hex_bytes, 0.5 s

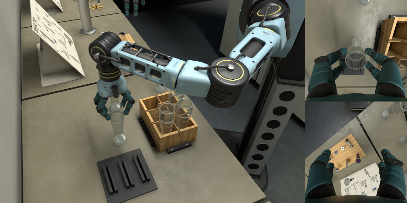R -74 404 1052, 0 100 0, -21 0 -98, 112, tips 19 -66 131, 19 66 131, -19 66 131, -19 -66 131. L -117 539 559, 1 100 1, 93 -1 37, 40, tips 19 28 131, 19 -28 131, -19 -28 131, -19 28 131. Camera 1486, 0 67 74, 100 0 0

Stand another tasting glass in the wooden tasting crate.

8007FF800800800800000800800800800800800800800800800800800801800800800800800DCB8007867EB8008C27CB8008BA7D88007557D8
